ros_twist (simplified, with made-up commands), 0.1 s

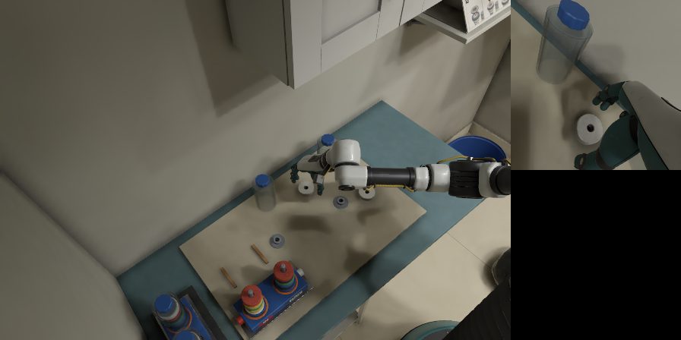R 496 -556 920, 7 8 -99, 72 -70 -1, 78, tips 15 0 124, 24 93 125, 6 93 125, -10 40 66, -21 39 60. Base. Camera 602 147 1965, 4 -60 -80, -99 9 -12

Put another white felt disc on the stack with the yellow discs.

twist: {linear: {x: 0.008, y: -0.019, z: -0.007}, angular: {x: 0.00, y: 0.00, z: 0.00}}
gripper: {position: 0.078}
thumb: {thumb_x: 0.000, thumb_y: 0.000, thumb_z: 0.000}
index: {index_x: 0.000, index_y: 0.000, index_z: 0.000}
middle: {middle_x: 0.000, middle_y: 0.000, middle_z: 0.000}
ring: {ring_x: 0.000, ring_y: 0.000, ring_z: 0.000}
little: {little_x: 0.000, little_y: 0.000, little_z: 0.000}
cmd_vel: {linear: {x: 0.000, y: 0.000}, angular: {z: 0.00}}
